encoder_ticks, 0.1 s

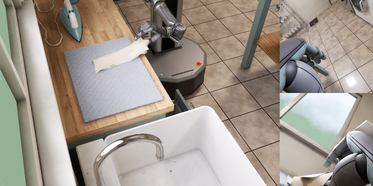R joints 12 -3 71 -109 -91 98, 551 -457 929, 10 -94 -34, 3 -34 94, 16, tips 18 32 148, 18 81 150, 7 52 88, -12 48 79, -25 46 71. L joints 32 13 97 9 -91 10, 729 267 1005, 0 0 -100, -100 0 0, 114, tips 18 13 147, 25 -124 148, 5 -124 149, -15 -125 145, -33 -123 122. Torso joints 869. Camera 1721 -848 1879, -64 21 -73, 34 94 -3
2181,2018,2855,803,1014,3166,16,18,32,148,18,81,150,7,52,88,-12,48,79,-25,46,71,2416,2195,3147,2154,1017,2164,114,18,13,147,25,-124,148,5,-124,149,-15,-125,145,-33,-123,122,869

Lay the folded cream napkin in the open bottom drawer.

2182,2015,2854,801,1013,3166,9,18,35,148,18,76,149,8,52,88,-12,48,79,-25,47,71,2416,2195,3147,2154,1017,2164,114,18,13,147,25,-124,148,5,-124,149,-15,-125,145,-33,-123,122,869
